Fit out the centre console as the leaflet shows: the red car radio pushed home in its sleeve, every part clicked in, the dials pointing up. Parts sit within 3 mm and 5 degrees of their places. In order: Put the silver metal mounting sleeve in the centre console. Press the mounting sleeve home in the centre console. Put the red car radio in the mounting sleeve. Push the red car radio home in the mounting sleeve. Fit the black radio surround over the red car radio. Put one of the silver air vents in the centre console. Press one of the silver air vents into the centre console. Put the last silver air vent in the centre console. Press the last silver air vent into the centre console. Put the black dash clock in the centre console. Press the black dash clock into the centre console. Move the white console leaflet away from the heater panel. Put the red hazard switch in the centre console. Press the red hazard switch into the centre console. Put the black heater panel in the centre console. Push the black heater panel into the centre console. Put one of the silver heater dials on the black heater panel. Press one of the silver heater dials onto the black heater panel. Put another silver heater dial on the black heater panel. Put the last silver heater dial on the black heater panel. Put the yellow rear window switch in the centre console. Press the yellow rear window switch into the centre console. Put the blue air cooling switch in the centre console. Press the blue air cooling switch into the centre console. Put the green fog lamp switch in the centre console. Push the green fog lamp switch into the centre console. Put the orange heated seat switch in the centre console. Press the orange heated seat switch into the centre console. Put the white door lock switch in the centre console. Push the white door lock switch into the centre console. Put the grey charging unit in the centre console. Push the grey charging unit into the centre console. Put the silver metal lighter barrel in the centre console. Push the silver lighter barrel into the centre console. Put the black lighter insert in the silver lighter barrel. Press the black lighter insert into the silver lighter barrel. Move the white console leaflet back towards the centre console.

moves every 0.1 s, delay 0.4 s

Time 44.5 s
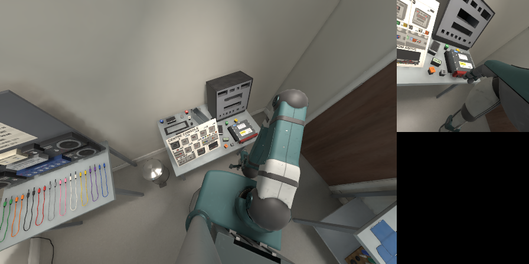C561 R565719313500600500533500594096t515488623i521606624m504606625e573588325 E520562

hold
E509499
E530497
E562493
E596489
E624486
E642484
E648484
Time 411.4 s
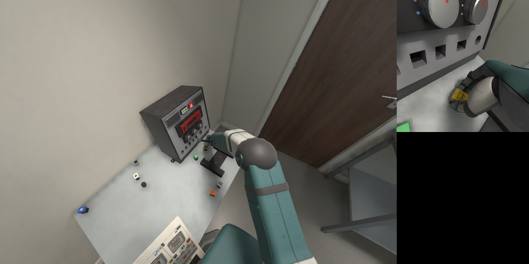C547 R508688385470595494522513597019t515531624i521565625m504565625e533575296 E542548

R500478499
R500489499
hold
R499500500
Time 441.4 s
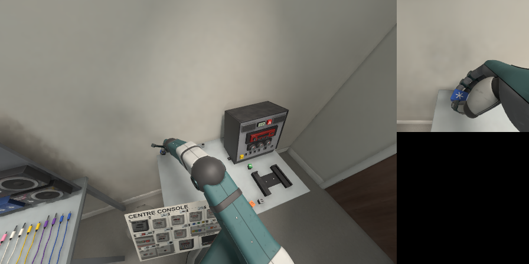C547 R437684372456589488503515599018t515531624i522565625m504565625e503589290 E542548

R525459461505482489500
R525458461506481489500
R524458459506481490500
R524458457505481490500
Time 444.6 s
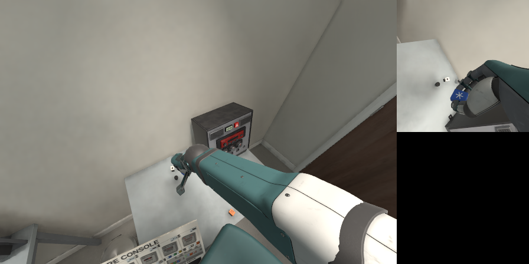C547 R482631312518598502426512567018t515531623i522564625m504564625e541532232 E542548

B510500486
B510500485
B510500485
R500500500 B511500484
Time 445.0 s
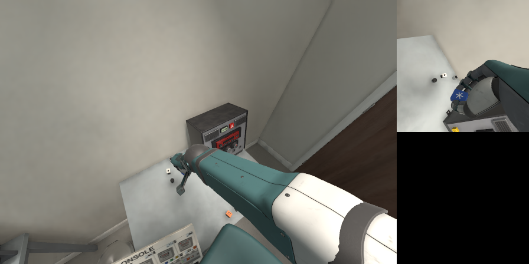C547 R482631312518598501426512567018t515531623i522564625m504564625e541532232 E542548

B511500484
B511500484
B511500484
B511500484
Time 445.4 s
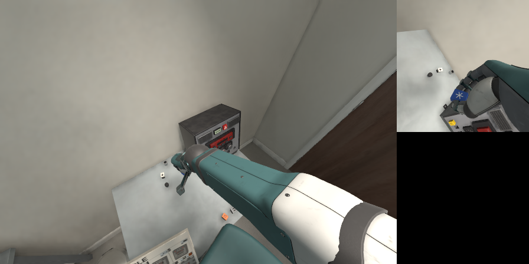C547 R482631312518598501426512567018t515531623i522565625m504564625e541533232 E542548

B511500484
B510500485
B510500485
B509500486
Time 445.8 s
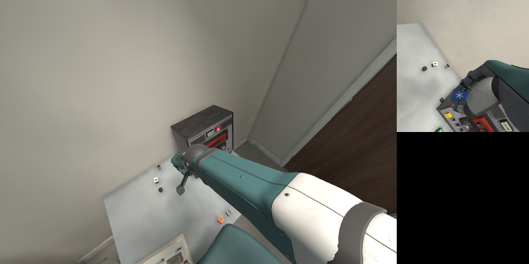C547 R482631312518598501426512567018t515531623i522564625m504564625e541533232 E542548

B509500487
B508500488
B507500489
B506500491
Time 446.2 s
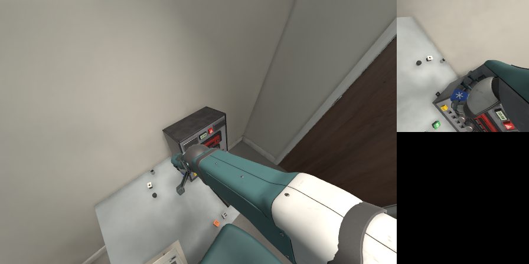C547 R482631312518598501426512567018t515531623i522564625m504564625e541533232 E542548

B506500492
B505500494
Rt502517495i498486495m500493497 B504500495
B502500496
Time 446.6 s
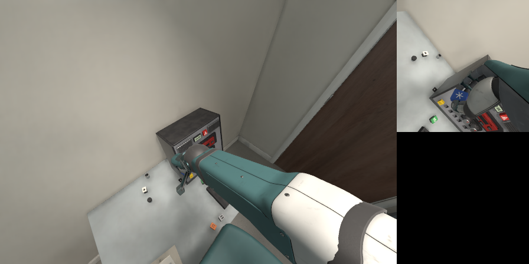C547 R481631312518598501426512567018t515531623i522564625m504564625e541533232 E542548

B501500498
hold
B501500500
hold
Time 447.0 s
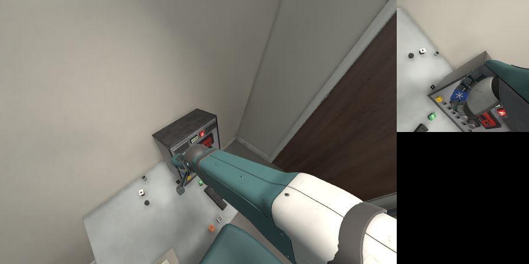C547 R481631312518598501426512567018t515531624i521564625m504564625e541533232 E542548

B501500499
B501500498
B502500497
B502500496
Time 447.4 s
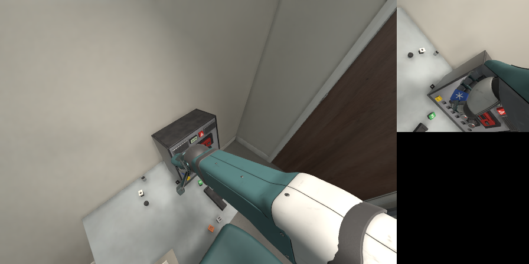C547 R482631312518598501426512567018t515530624i520564625m504563624e541533232 E542548

B503500496
Rt501518495i500487496 B503500496
B503500495
B503500495
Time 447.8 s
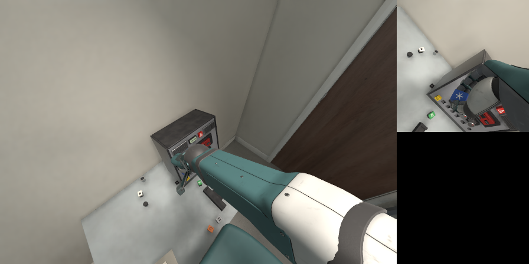C547 R482631312518598501426512567018t515530624i520564625m504563624e541533232 E542548

B504500494
B504500494
B504500494
B504500494
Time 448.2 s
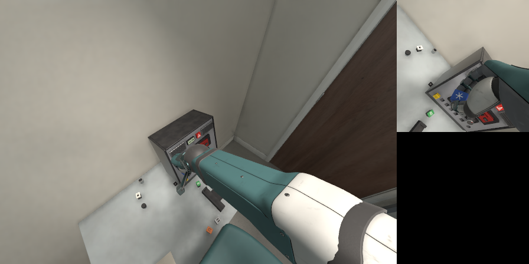C547 R482631312518598501426512567018t515530624i521564625m504563624e541533232 E542548

B505500493
B505500492
B505500492
B505500492
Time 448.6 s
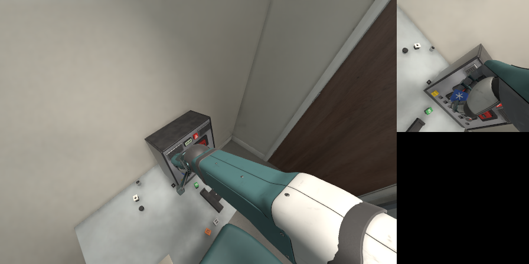C547 R482631312518598501426512567018t515530624i521564625m504563624e541533232 E542548

B506500493
B506500492
B506500492
B505500491
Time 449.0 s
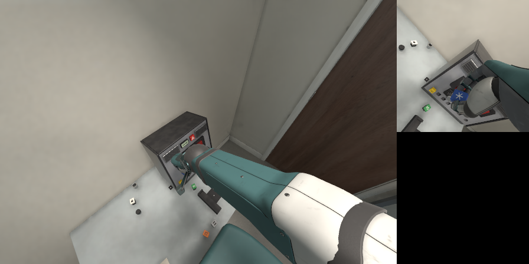C547 R482631312518598501426512567018t515530624i521564625m504563624e541533232 E542548

B505500492
B506500492
B506500492
B505500492
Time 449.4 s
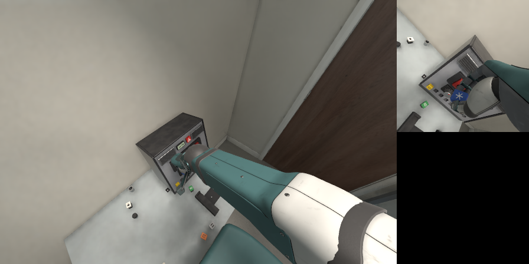C547 R482631312518598501426512567018t515530624i521564625m504563624e541533232 E542548

Rt500518494 B505500492
B506500492
B506500492
B505500493
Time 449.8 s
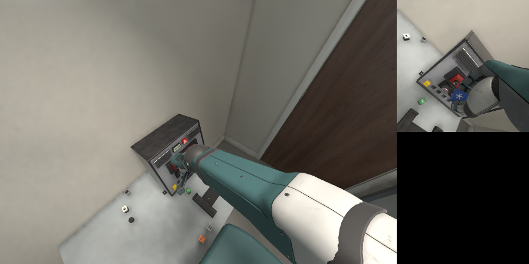C547 R481631312518598501426512567018t515530624i521564625m504563624e541533232 E542548

B504500493
B504500493
B505500493
B505500494
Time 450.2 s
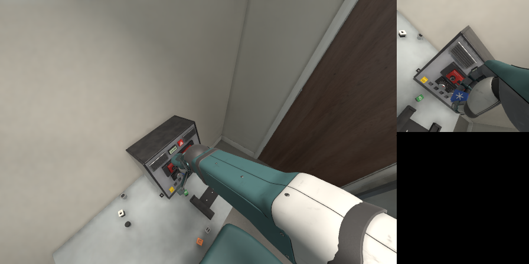C547 R481631312518598501426512567018t513530624i521564625m504564625e541533232 E542548

B504500494
Rt503518494 B503500495
B503500495
B503500496
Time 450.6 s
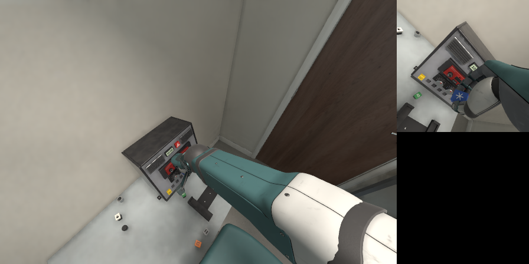C547 R482631312518598501426512567018t513530624i521564625m504564625e541533232 E542548

B503500496
B503500497
B502500497
B501500497
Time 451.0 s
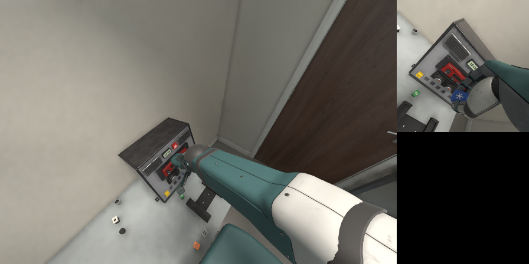C547 R482631312518598501426512567018t514530624i521564625m504564624e541533232 E542548

hold
B501500499
hold
B502500498
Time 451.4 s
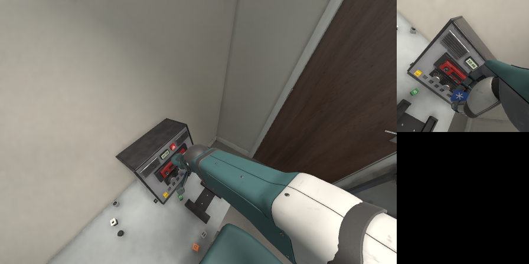C547 R481631312518598501426512567018t514530624i521564625m504564624e541533232 E542548

B508500489
B518499474
B528499459
R503500502 B537498446
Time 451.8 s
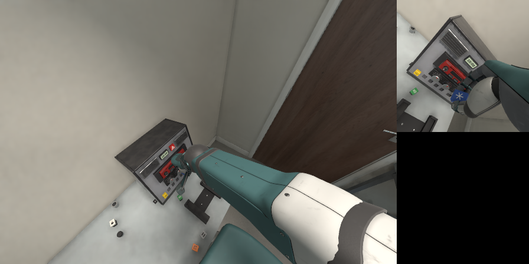C547 R481631312518598501426512567018t514530624i521564625m504564624e541533232 E542548

R502500501 B543497436
B548497429
B550497429
B550496428
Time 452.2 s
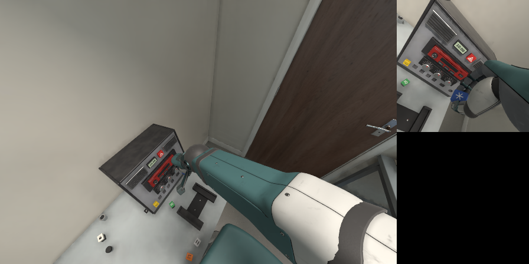C547 R482631312518598502426513567018t514530624i521564625m504564624e540532231 E542548

B547497431
B542497441
B535498450
B526498462
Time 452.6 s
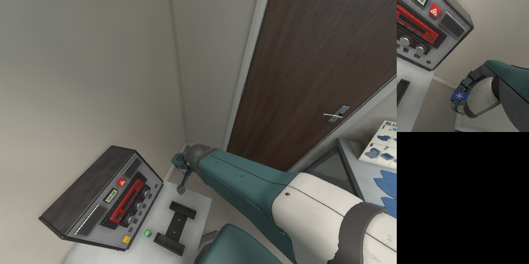C547 R482631312518598501427513567018t514530624i521564625m504564624e539532230 E542548

B516499478
R498499498 B507499493
R498499498 B504499505
R499500499 B508499514
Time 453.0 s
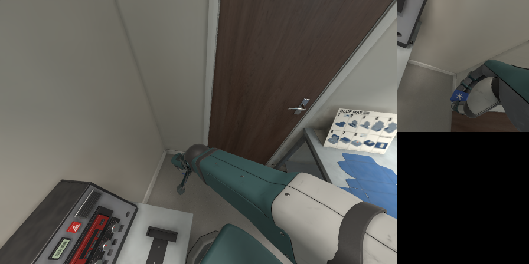C547 R482631312518598501426513567018t514530624i521564625m504564624e540533231 E542548

B515500523
B522500533
R500500500 B527500541
B532501550
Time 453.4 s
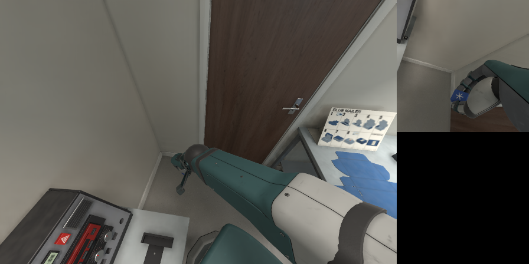C547 R482631312518598502426512567018t514530624i521564625m504564624e542533232 E542548

B537502559
R500500500 B542502565
B545503570
B549503576
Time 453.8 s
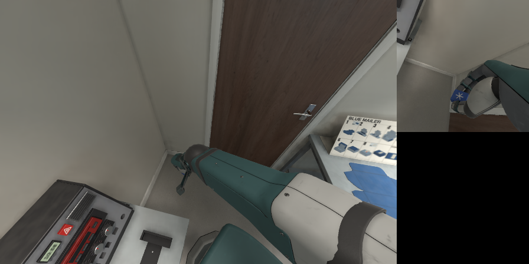C547 R481631312518598501426512567018t514530624i521564625m504564624e541533231 E542548

B552504580
B555504583
B556505585
R499500500 B558505586
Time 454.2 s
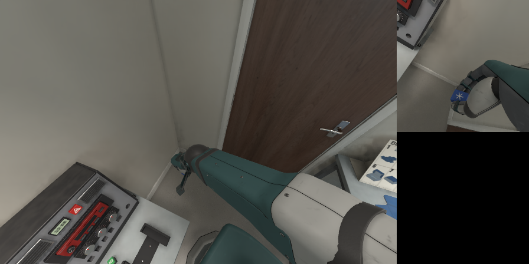C547 R481631312518598501426512567018t514530624i521564625m504564624e540533230 E542548

B558505586
B557505585
B556505584
B555505580
